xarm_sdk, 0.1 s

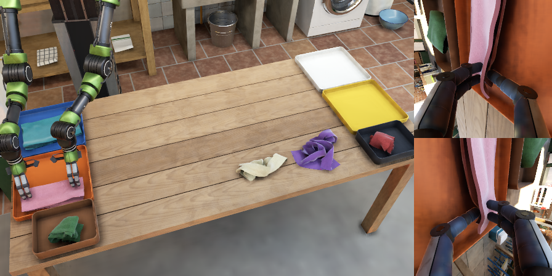R 753 -190 39, 71 22 -67, 65 19 74, 10, tips 0 -13 144, 12 14 147, -12 13 146. L 713 5 40, 73 9 -68, -67 -8 -74, 6, tips 0 15 144, 12 -7 146, -12 -8 146. Base. Camera 1733 466 1393, -67 7 -74, 11 99 0
right.set_servo_cartesian([752.7, -190.2, 39.2, 132.3, -0.2, 106.7])
right.set_gripper_position(65)
right.move_thumb(0.0, -13.2, 144.2)
right.move_index(11.5, 13.8, 146.6)
right.move_middle(-11.5, 13.4, 146.3)
left.set_servo_cartesian([713.5, 5.4, 39.9, -132.5, 0.1, -83.4])
left.set_gripper_position(38)
left.move_thumb(0.0, 15.1, 143.9)
left.move_index(11.5, -7.4, 146.3)
left.move_middle(-11.5, -7.7, 146.3)
base.move(0.0, 0.0, 0.0)

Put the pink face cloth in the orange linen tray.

right.set_servo_cartesian([753.3, -190.4, 38.9, 132.1, -0.3, 106.8])
right.set_gripper_position(0)
right.move_thumb(0.0, -8.7, 142.1)
right.move_index(11.5, 8.9, 144.7)
right.move_middle(-11.5, 8.4, 144.4)
left.set_servo_cartesian([714.3, 5.7, 40.0, -132.3, 0.1, -83.4])
left.set_gripper_position(0)
left.move_thumb(0.0, 10.6, 142.3)
left.move_index(11.5, -2.6, 144.0)
left.move_middle(-11.5, -3.5, 144.7)
base.move(0.1, -0.1, 0.0)
